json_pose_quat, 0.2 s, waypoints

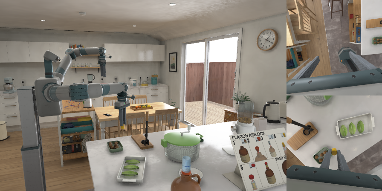R 527 -462 248, 0 0 -100, -74 -67 0, 23. L 550 332 539, 0 0 -100, 0 -100 0, 128. Base. Camera 160 -1767 680, 37 91 -17, 93 -38 -1
{"right": {"position": [0.527, -0.462, 0.248], "rotation": [0.001, 0.914, -0.406, 0.002], "gripper": 0.023}, "left": {"position": [0.550, 0.332, 0.539], "rotation": [0.000, 1.000, 0.001, 0.000], "gripper": 0.128}, "base": [0.000, 0.000, 0.000]}

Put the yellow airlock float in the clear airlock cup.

{"right": {"position": [0.528, -0.462, 0.247], "rotation": [0.002, 0.914, -0.406, 0.001], "gripper": 0.020}, "left": {"position": [0.551, 0.332, 0.538]}, "base": [-0.008, -0.058, 0.002]}
